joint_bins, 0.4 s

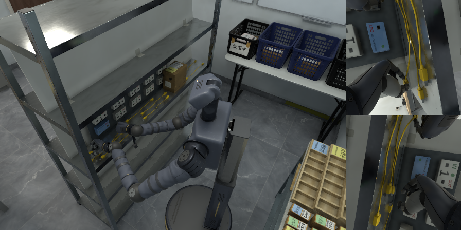R joints 33 5 -46 91 -31 -87 -2, 614 -115 57, 32 -76 -57, 92 39 -1, 12, tips 15 27 124, 15 66 125, 6 43 75, -10 40 66, -21 39 59. L joints 46 23 -56 82 4 -48 -16, 714 126 44, 69 45 -57, -54 84 1, 2, tips 15 -34 124, 16 -59 125, 6 -44 67, -10 -40 59, -21 -39 54. Torso joints 754. Base. Camera -26 844 1266, 21 -68 -70, -95 -30 1

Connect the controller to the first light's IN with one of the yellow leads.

137 118 131 99 122 134 140 34 128 128 128 128 128 128 128 128 128 128 128 128 128 128 128 141 162 103 144 200 174 78 0 128 128 128 128 128 128 128 128 126 128 127 127 128 127 125 128 128 128 128
